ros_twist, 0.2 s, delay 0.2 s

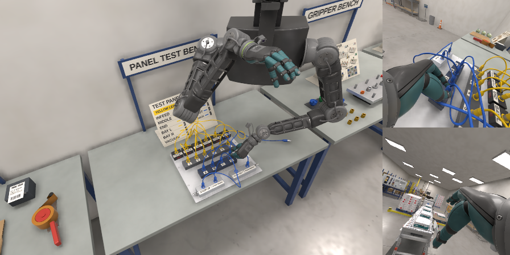R 439 58 738, 47 60 -65, 63 28 72, 96, tips 15 -12 123, 21 106 124, 4 106 125, -13 107 122. L 192 -110 86, -19 -71 -67, -98 13 14, 2, tips 11 -34 125, 17 -57 126, 7 -46 63, -10 -44 56. Base. Camera 1067 -33 1109, -70 -24 -68, -25 97 -9

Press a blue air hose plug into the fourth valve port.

right_twist: {linear: {x: 0.000, y: 0.000, z: 0.000}, angular: {x: 0.00, y: 0.00, z: 0.00}}
right_gripper: {position: 0.096}
right_thumb: {thumb_x: 0.000, thumb_y: 0.000, thumb_z: 0.000}
right_index: {index_x: 0.000, index_y: 0.000, index_z: 0.000}
right_middle: {middle_x: 0.000, middle_y: 0.000, middle_z: 0.000}
right_ring: {ring_x: 0.000, ring_y: 0.000, ring_z: 0.000}
left_twist: {linear: {x: 0.000, y: 0.000, z: 0.000}, angular: {x: 0.00, y: 0.00, z: 0.00}}
left_gripper: {position: 0.000}
left_thumb: {thumb_x: 0.000, thumb_y: -0.005, thumb_z: 0.000}
left_index: {index_x: 0.001, index_y: 0.006, index_z: -0.002}
left_middle: {middle_x: 0.000, middle_y: 0.000, middle_z: 0.000}
left_ring: {ring_x: 0.000, ring_y: 0.000, ring_z: 0.000}
cmd_vel: {linear: {x: 0.000, y: 0.000}, angular: {z: 0.00}}
